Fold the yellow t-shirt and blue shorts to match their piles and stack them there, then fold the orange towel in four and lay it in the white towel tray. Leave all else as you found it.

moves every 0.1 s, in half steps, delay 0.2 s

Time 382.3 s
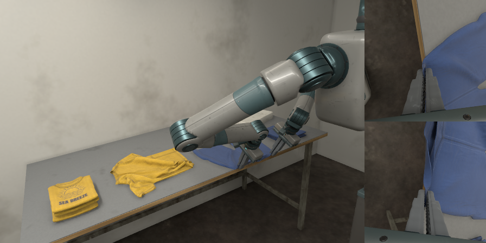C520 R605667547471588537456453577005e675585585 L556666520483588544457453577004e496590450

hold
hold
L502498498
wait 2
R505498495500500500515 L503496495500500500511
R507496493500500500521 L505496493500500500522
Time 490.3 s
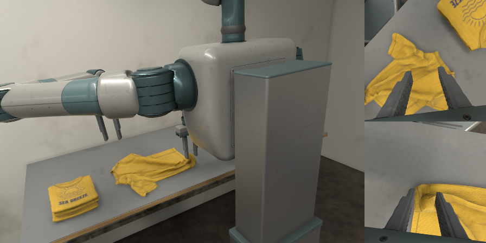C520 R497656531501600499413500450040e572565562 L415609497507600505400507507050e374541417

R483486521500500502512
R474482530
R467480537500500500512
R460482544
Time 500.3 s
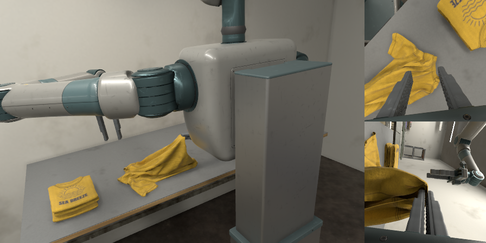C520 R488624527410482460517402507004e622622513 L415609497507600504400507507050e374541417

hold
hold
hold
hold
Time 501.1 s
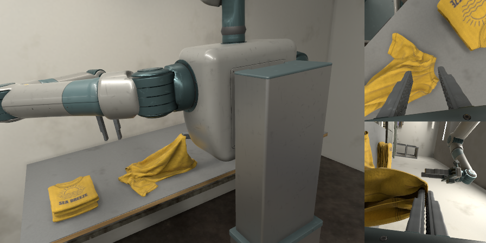C520 R488623527410480461519402508004e622623511 L415609497507600504400507507050e374542417

R502498498
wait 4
R489490491499500504500e480516487
R476482485497500508500e464530475
R465476479495500511500e454534472
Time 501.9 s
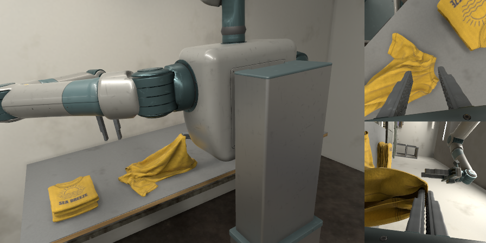C520 R488623527410480461519402508004e621624511 L415609497507600504400507507050e374541417

R462472477496500513500
R461472477496500513500
R465474479493500511500
R476482485482496502500
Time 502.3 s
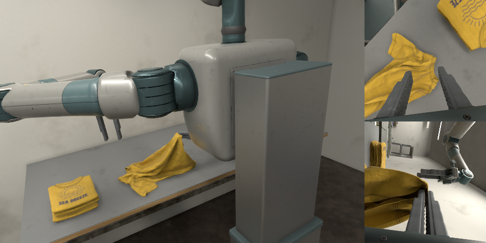C520 R482620524412473461524404510004e614629506 L415609497507600504400507507050e374541417

R489492491471492492500e481510493
R497498496462488485500e492504499
R502502498459486483500
R502502498457484482500e494502499
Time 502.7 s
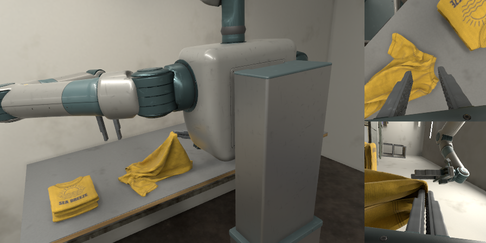C520 R478617522413469462524405522004e611631505 L415609497507600504400507507050e374541417

R502504500457484482500
R502502500457484482500
R502502500457484482500e496500501
R502502498457486482500e493504495
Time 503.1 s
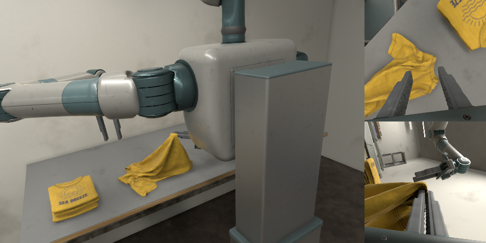C520 R478618522413469462511412546004e611631505 L415609497507600504400507507050e374541417

R502502498457486482500
R502502498457486484500e496500503
R502502500457484484500e494504499
R502502500457484482500
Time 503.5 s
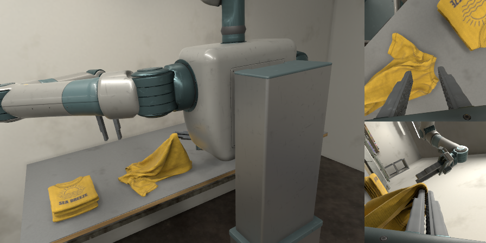C520 R478619521413469462497426567004e611631505 L415609497507600504400507507050e374541417

R502502498457484482500e497500505
R502502498459486481500e495502497
R502502498457486482500
R502502498457486482500
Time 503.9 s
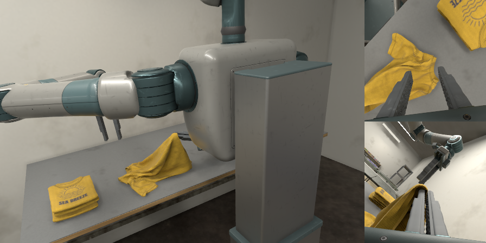C520 R478619522413469462483446582004e611631505 L415609497507600504400507507050e374541417

R502502500457484482500e494500501
R502502500457484482500e492504497
R502502500457484484500
R502502498457486482500e496500503
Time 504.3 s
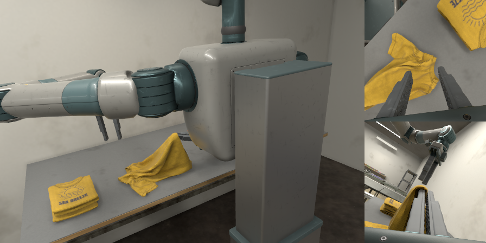C520 R478620522413469462471470591004e610631505 L415609497507600504400507507050e374541417

R502502498461486483500e494504497
R502500498472490488500
hold
hold
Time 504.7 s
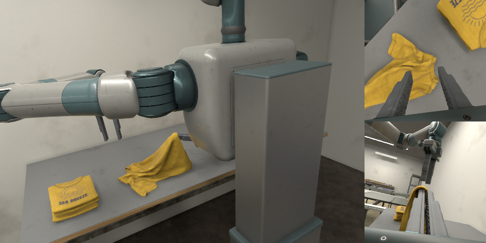C520 R478620521413469462461495592004e610631504 L415609497507600504400507507050e374541417

hold
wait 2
R502498500485494494500
R502498500470490488500e496500503
R502500500461486483500e494502499
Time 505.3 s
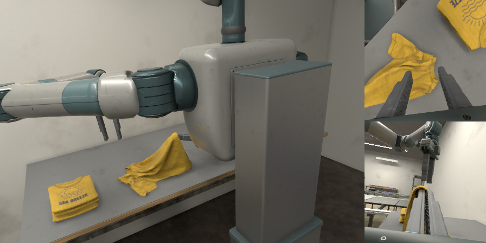C520 R478620521413469462460500592004e610631504 L415609497507600504400507507050e374541417

R502498498457486482500
R502498498457484482500e499498504
R502498498457484482500e496502499
R502498500457484482500
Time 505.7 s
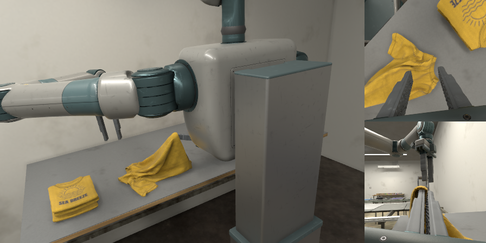C520 R478621521413469462454524586004e610631504 L415609497507600504400507507050e374541417

R502498498457486482500
R502498500455486482500e498500500
R502498498455484482500e496502499
R502498498455484482500
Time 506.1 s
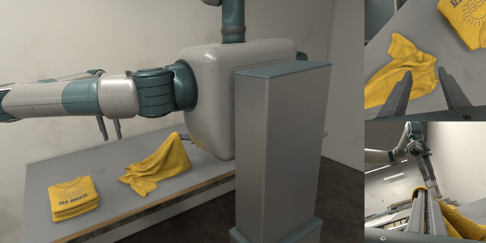C520 R478621521413469462451549572004e610631505 L415609497507600504400507507050e374541417

R502498498457484482500e496500503
R502498500457484482500e496502499
R502496498457484482500
R502496498457484482500
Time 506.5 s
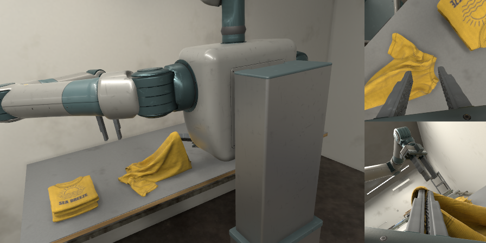C520 R478621522413469462452570552004e610631504 L415609497507600504400507507050e374541417

R502496498457486482500
R502498498455486482500
R502498498455484482500
R502498498457484482500
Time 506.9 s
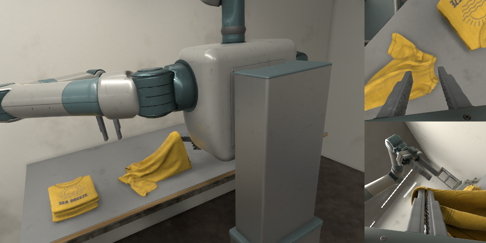C520 R478621521413469462457586528004e611630506 L415609497507600504400507507050e374541417

R502496500457484480500
R502498498457484480500
R502496500459486481500
R502498498470490488500
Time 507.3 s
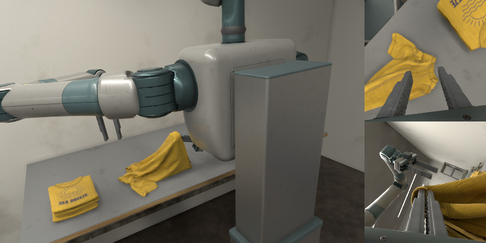C520 R478621522413469462466594502004e613627510 L415609497507600504400507507050e374541417

hold
hold
R500496498
hold
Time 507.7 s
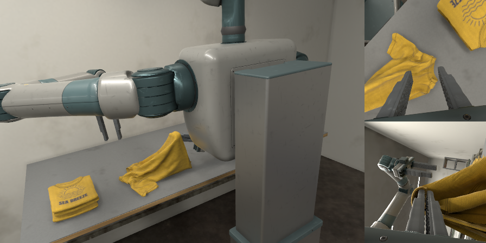C520 R478621522413469462473595485004e613626511 L415609497507600504400507507050e374541417

hold
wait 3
R502482498
R502470498
R502470498
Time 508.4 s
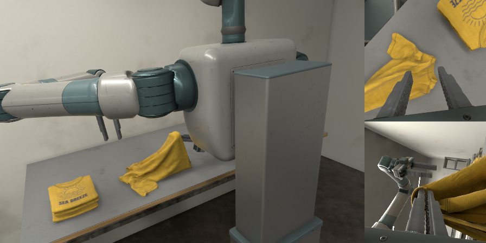C520 R478620522413469462473595485004e613626511 L415609497507600504400507507050e374541417

hold
hold
hold
R500494498
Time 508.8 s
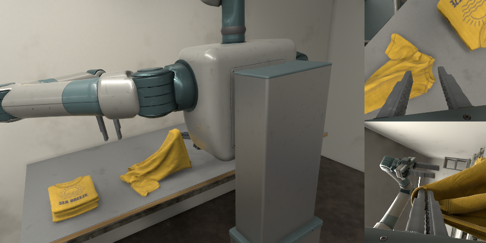C520 R479617522413469462473595485004e614625512 L415609497507600504400507507050e374541417

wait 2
R500480498
R500468498
R500468498
R499478496
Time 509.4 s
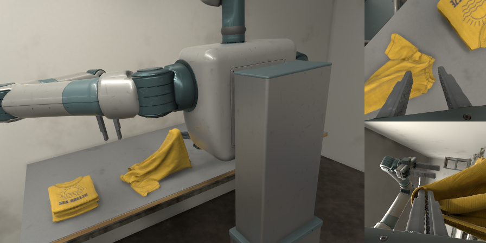C520 R479616522413469462473595485004e615625513 L415609497507600504400507507050e374541417

hold
hold
hold
hold
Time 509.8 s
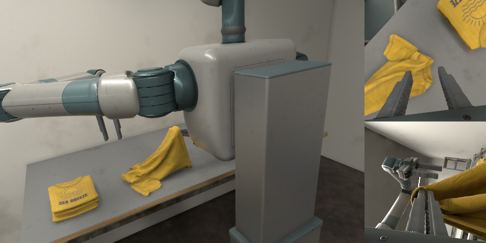C520 R479614522413469462473595485004e615624514 L415609497507600504400507507050e374541417

R499476496
R499464496
R499464496
hold
hold
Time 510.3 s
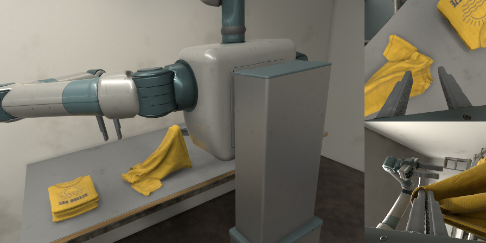C520 R479612522413470462473595485004e616623515 L415609497507600504400507507050e374541417

hold
hold
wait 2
R497472494
R497462496
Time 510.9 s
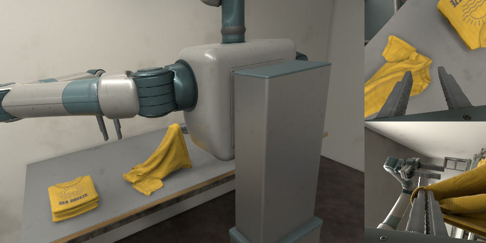C520 R479611522413470462473595486004e616623515 L415609497507600504400507507050e374541417

R497460496
R497468494
hold
hold
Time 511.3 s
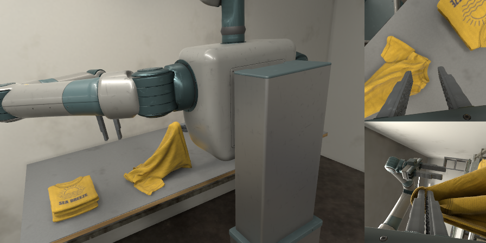C520 R479609523413470462474595486004e617622516 L415609497507600504400507507050e374541417

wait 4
R497466492
R497454494
R497454494
hold
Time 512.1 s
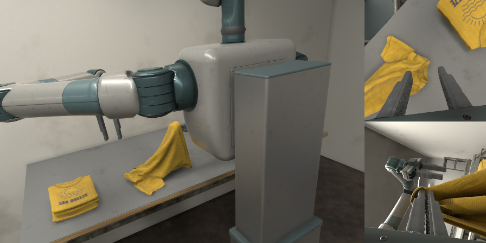C520 R480608523412470462474595486004e618621517 L415609497507600504400507507050e374541417

hold
hold
hold
hold
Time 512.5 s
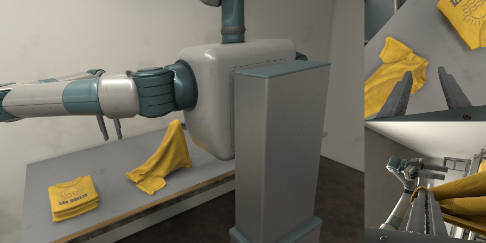C520 R480606523412471462474596486004e618621517 L415609497507600504400507507050e374541417

hold
hold
R495458493
R497446492
R495446493
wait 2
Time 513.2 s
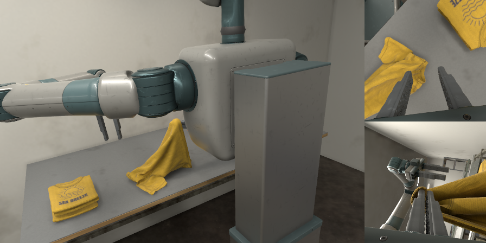C520 R480604523412471462475596487004e619620518 L415609497507600504400507507050e374541417

hold
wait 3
R495452491
R495440491
R495440491
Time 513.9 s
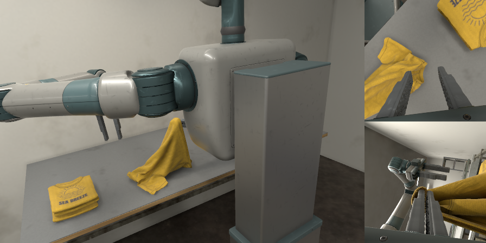C520 R480604523412471462475596487004e620619518 L415609497507600504400506507050e374541417

hold
hold
hold
hold
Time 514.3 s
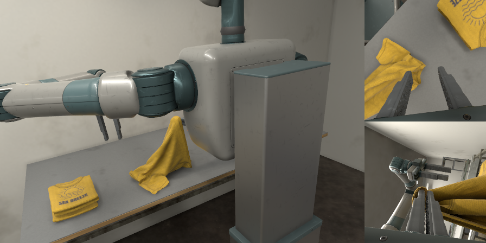C520 R481601524412472461475596488004e621618520 L415610498507600504400507507050e374541417

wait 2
R492444489
R493434491
R493432491
hold
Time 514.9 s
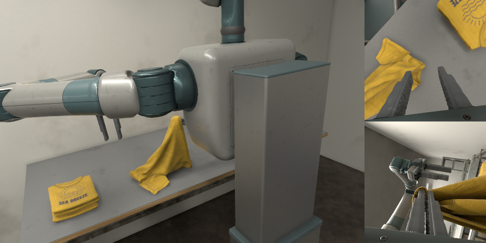C520 R481600524412473461476596488004e621617520 L415609498507600504400507507050e374541417

R490444487
hold
hold
hold
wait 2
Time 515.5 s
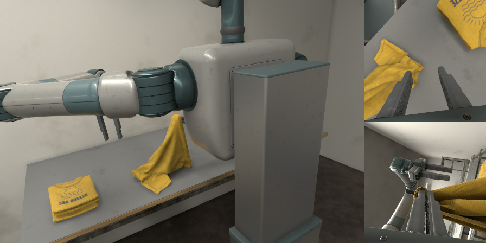C520 R481599524412473461476596488004e622616521 L415609498507600504400506507050e374541417

R490434487
R492424489
R492424489
hold
R501496492500500500500
R499498490
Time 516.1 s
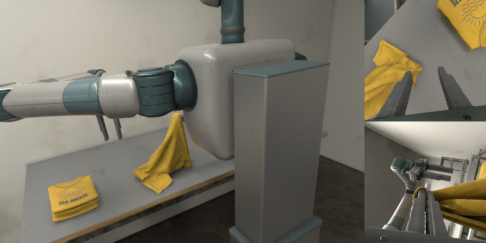C520 R482598525412474461477597489003e623615522 L415610498507600504400507507050e374541417

hold
hold
hold
hold
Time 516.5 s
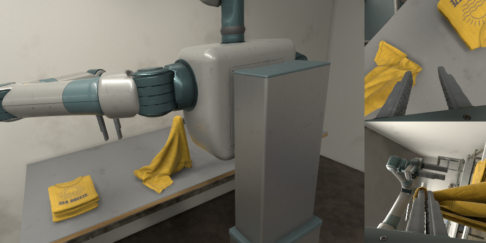C520 R483602524411477461479597491004e624615522 L415609497507600504400506507050e374541417

hold
hold
hold
R494462489495498507500
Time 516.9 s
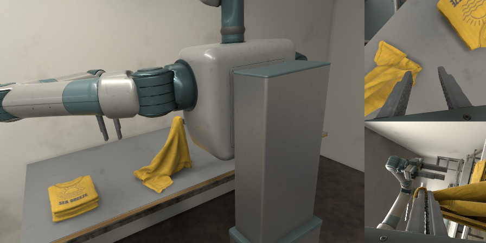C520 R483602525411477461479597491004e623615522 L415610498507600504400507507050e374541417

R496466486494494513500
R498472482495486519500
R501476478493482523500
R501478476493480525500
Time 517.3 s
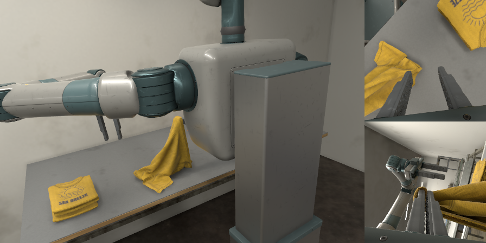C520 R483602524412476459477597491004e622616521 L415610497507600504400507507050e374541417

R503482475493480525500
R503484475493478525500
R505486475493478525500
R505488475495478525500
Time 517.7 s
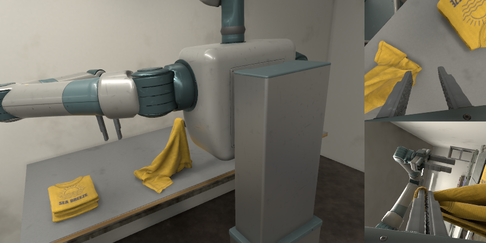C520 R484604522421465450467594487004e614621519 L415610497507600504400506507050e374541417

R507490477495480525500
R507492477495480523500
R507494477495478523500
R507496479495480521500
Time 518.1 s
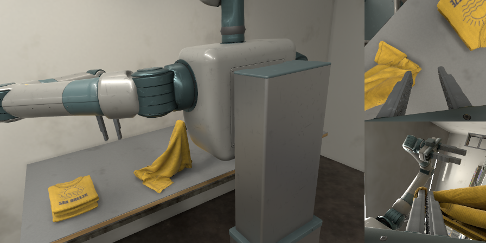C520 R486605519432455442458589482004e605624518 L415610497507600504400507507050e374541417

R506494483496486517500
R502490488
R501486492499496504500
hold
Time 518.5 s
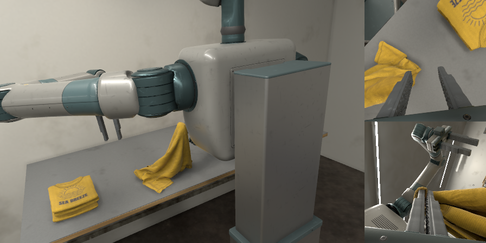C520 R487607517443448436451584476004e598626518 L415610497507600504400507507050e374541417

R499486494
hold
hold
R499486494
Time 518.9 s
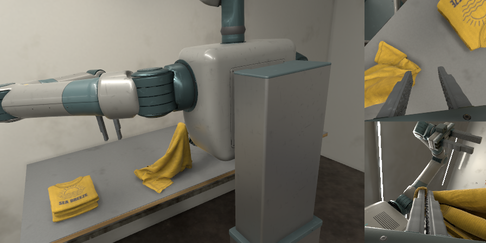C520 R487607516444448435450583476004e598626518 L415610497507600504400507507050e374541417

R501486494 B501501500
R505486493 B502502500
R507486493 B503502500
R509486491 B504503500
R513486488 B505504500
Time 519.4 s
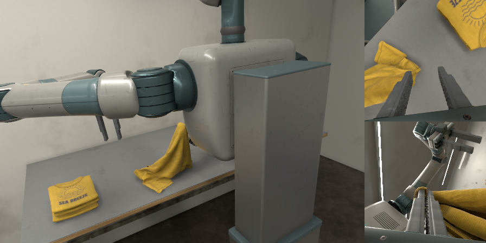C520 R487607516444448435450583476004e597626518 L414609497507600504400507507050e373541417

R514486488 B506505500
R518486487 B507505500
R522486487 B507506500
R524488485 B508507500
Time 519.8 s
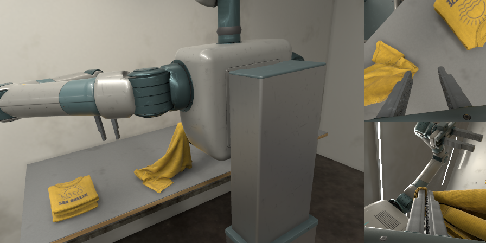C520 R487607517444448435450583476004e597626519 L411609498507600504400507507050e370541419

R526486482 B509507500
R528486482 B510508500
R532488483 B510508500
R534488481 B510509500
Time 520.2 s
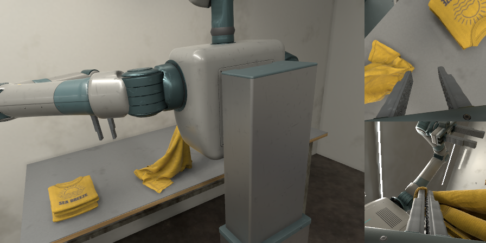C520 R486607517444448435450583476004e597626519 L407609500507600504400507507050e365541420

R536486481 B511509500
R535486479 B512510500
R536488481 B512510500
R538486481 B512510500
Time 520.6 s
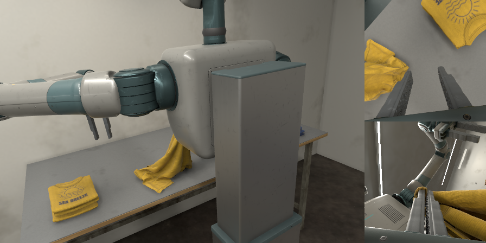C520 R486607517444448435450584476004e597625520 L401609502507600504400507507050e359541422

R539486478 B513510500
R541486478 B513511500
R541488478 B513511500
R539488478 B513511500
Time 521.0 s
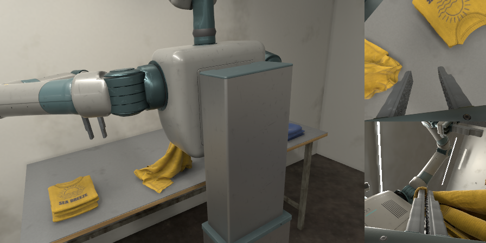C520 R486607517444448435450583476004e597624520 L394609505507600504400507507050e352541425

R539488476 B513510500
R539488478 B513510500
R541488478 B513510500
R539488478 B512510500
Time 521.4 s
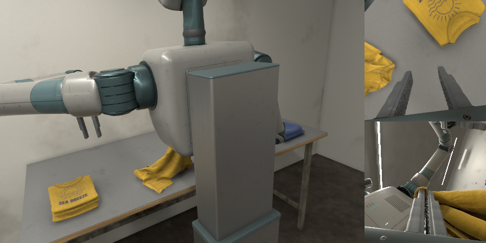C520 R486607517444448435450583476004e596622521 L387609507507600504400507507050e345541428

R537488479 B512510500
R537486479 B512510500
R536488481 B511509500
R534488481 B510509500
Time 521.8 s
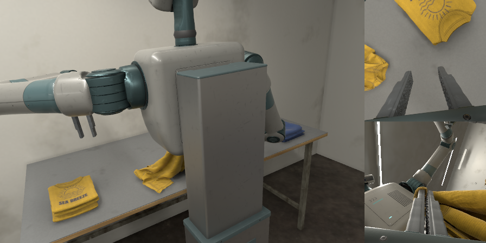C520 R486607517444448435450583476004e596620521 L381609510507600504400507507050e339541430

R533488479 B510508500
R530486482 B510508500
R528488484 B509507500
R524488485 B508507500
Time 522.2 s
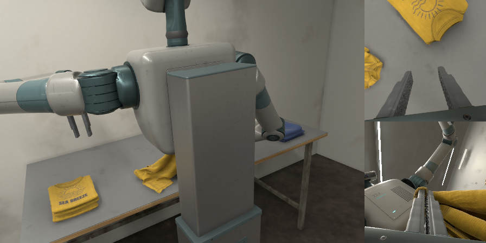C520 R486607517444448435450583476004e596618521 L375609512507600504400507507050e333541432

R522488483 B507506500
R520488483 B506505500
R518488485 B505504500
R516488488 B505504500
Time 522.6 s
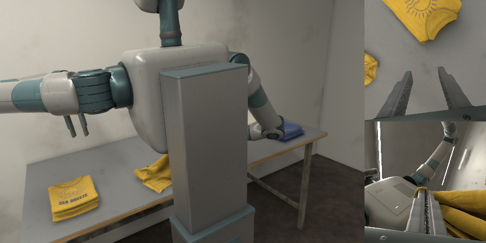C520 R486607517444448435450583476004e595617521 L371609513507600504400507507050e330541433

R513488490 B504503500
R509488491 B503502500
hold
hold
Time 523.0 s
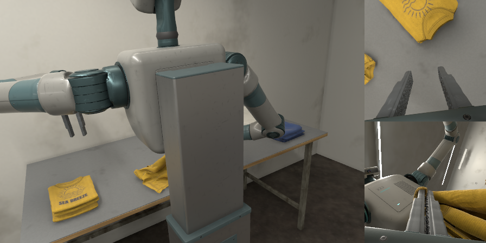C520 R487607517444448435450583476004e595615521 L369609514507600504400507507050e328541434

hold
hold
hold
hold
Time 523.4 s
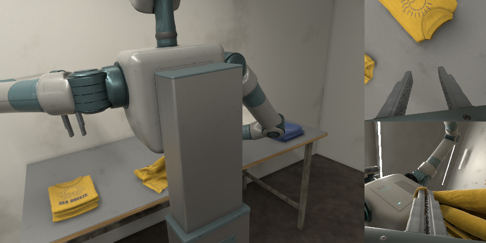C520 R487607517445448435450583476004e596615521 L369609514507600504400506507050e327541434

R499498496500500500500
L501492496
R499498496e492494499 L501486496e501490504
Re490488497 L499478496e501480504
Re487482494 L499470496e501472504
